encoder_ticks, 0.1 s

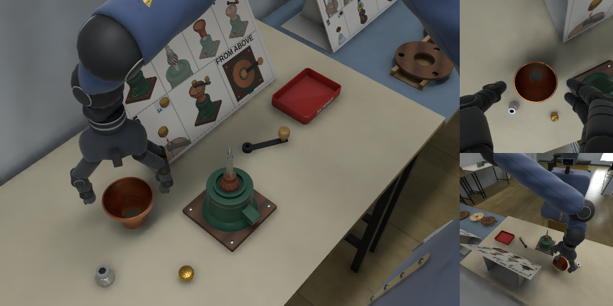R joints 126 3 -112 105 -61 29 -47, 630 180 110, 0 0 -100, -49 -87 0, 115, tips 0 -70 177, 15 68 178, -15 68 178. Torso joints 494. Camera 103 434 873, 45 -45 -77, -71 -70 0
3478,2077,778,3243,1351,2380,1511,115,0,-70,177,15,68,178,-15,68,178,494

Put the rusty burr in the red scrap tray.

3488,2079,784,3237,1343,2395,1505,116,0,-70,177,15,68,178,-15,69,178,494
